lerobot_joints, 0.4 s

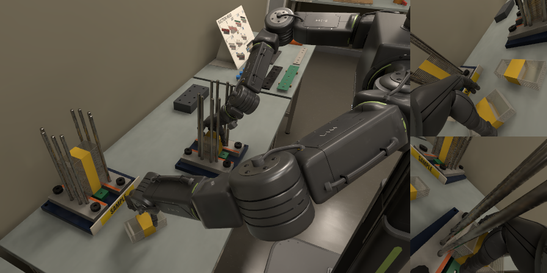R joints 89 8 -121 97 44 -67 110, 503 36 97, 0 -1 -100, 100 -1 0, 77, tips 13 -6 105, 20 84 105, 6 83 105, -8 34 53, -18 32 49. L joints 81 62 -116 80 114 -21 -31, 552 365 66, 0 0 -100, -86 51 0, 76, tips 12 5 105, 20 -84 105, 6 -84 105, -9 -33 55, -18 -33 50. Torso joints 845. Base. Camera 215 734 691, 33 -72 -61, -91 -42 1
{"right_j1.pos": 88.9, "right_j2.pos": 7.8, "right_j3.pos": -120.6, "right_j4.pos": 96.9, "right_j5.pos": 43.7, "right_j6.pos": -67.1, "right_j7.pos": 110.1, "right_grip.pos": 95, "right_thumb_x.pos": 13.0, "right_thumb_y.pos": -5.6, "right_thumb_z.pos": 104.6, "right_index_x.pos": 20.5, "right_index_y.pos": 84.0, "right_index_z.pos": 105.2, "right_middle_x.pos": 5.6, "right_middle_y.pos": 83.3, "right_middle_z.pos": 105.1, "right_ring_x.pos": -8.2, "right_ring_y.pos": 34.3, "right_ring_z.pos": 53.1, "right_little_x.pos": -17.7, "right_little_y.pos": 32.3, "right_little_z.pos": 48.5, "left_j1.pos": 80.9, "left_j2.pos": 62.2, "left_j3.pos": -115.8, "left_j4.pos": 79.5, "left_j5.pos": 114.1, "left_j6.pos": -20.9, "left_j7.pos": -31.2, "left_grip.pos": 94, "left_thumb_x.pos": 12.4, "left_thumb_y.pos": 4.9, "left_thumb_z.pos": 104.6, "left_index_x.pos": 20.0, "left_index_y.pos": -83.6, "left_index_z.pos": 105.2, "left_middle_x.pos": 5.5, "left_middle_y.pos": -83.5, "left_middle_z.pos": 105.1, "left_ring_x.pos": -8.7, "left_ring_y.pos": -33.4, "left_ring_z.pos": 55.4, "left_little_x.pos": -17.9, "left_little_y.pos": -32.8, "left_little_z.pos": 49.7, "t1.pos": 845.0, "forward.pos": 0.0, "left.pos": 0.0, "turn_left.pos": 0.0}

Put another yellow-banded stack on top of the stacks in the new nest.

{"right_j1.pos": 89.3, "right_j2.pos": 7.9, "right_j3.pos": -120.3, "right_j4.pos": 97.3, "right_j5.pos": 44.0, "right_j6.pos": -67.4, "right_j7.pos": 110.0, "right_grip.pos": 95, "right_thumb_x.pos": 13.1, "right_thumb_y.pos": -5.6, "right_thumb_z.pos": 104.7, "right_index_x.pos": 20.4, "right_index_y.pos": 83.3, "right_index_z.pos": 105.2, "right_middle_x.pos": 5.5, "right_middle_y.pos": 82.8, "right_middle_z.pos": 105.1, "right_ring_x.pos": -8.6, "right_ring_y.pos": 34.0, "right_ring_z.pos": 55.5, "right_little_x.pos": -17.7, "right_little_y.pos": 32.5, "right_little_z.pos": 49.6, "left_j1.pos": 81.0, "left_j2.pos": 62.2, "left_j3.pos": -115.8, "left_j4.pos": 79.5, "left_j5.pos": 114.1, "left_j6.pos": -20.9, "left_j7.pos": -31.2, "left_grip.pos": 95, "left_thumb_x.pos": 12.2, "left_thumb_y.pos": 5.6, "left_thumb_z.pos": 104.6, "left_index_x.pos": 19.9, "left_index_y.pos": -83.3, "left_index_z.pos": 104.8, "left_middle_x.pos": 5.5, "left_middle_y.pos": -83.7, "left_middle_z.pos": 105.1, "left_ring_x.pos": -8.7, "left_ring_y.pos": -33.4, "left_ring_z.pos": 55.5, "left_little_x.pos": -17.9, "left_little_y.pos": -32.8, "left_little_z.pos": 49.8, "t1.pos": 845.0, "forward.pos": 0.0, "left.pos": 0.0, "turn_left.pos": 0.0}
